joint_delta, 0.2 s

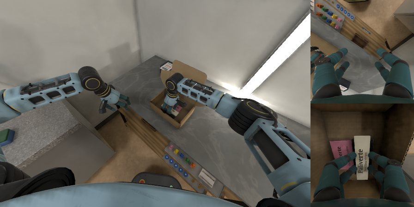R joints 69 12 -84 66 71 -83 -91, 526 -36 48, -1 -1 -100, -82 58 0, 25, tips 19 -20 130, 19 21 131, -19 21 131, -19 -20 130. L joints 72 71 -81 120 82 -71 -42, 442 231 146, 17 -21 -96, 3 98 -20, 64, tips 19 40 131, 19 -41 131, -19 -40 131, -19 40 131. Torso joints 684. Base. Head 7 53. Camera 128 10 616, 60 7 -80, 12 -99 0

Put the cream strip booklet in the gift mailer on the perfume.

R497501499500497505500486t500520491i500467483m500468484r500530485 L500500500500500500500501t500500499i500500500m500500500r500499499 B500500500 E501500
